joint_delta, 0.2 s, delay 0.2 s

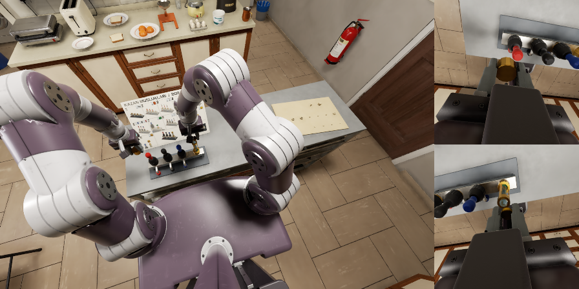R joints -27 22 30 95 -1 32 28, 400 -16 1059, 0 -1 -100, 0 -100 1, 20. L joints 10 18 26 109 1 27 -12, 397 245 1069, 0 -1 -100, -1 -100 1, 34. Torso joints 856. Base. Camera 4 -15 1713, 45 -13 -89, -27 -96 0

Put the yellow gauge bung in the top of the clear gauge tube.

R493506498493508501501497 L500500500500501500499495 B500500500
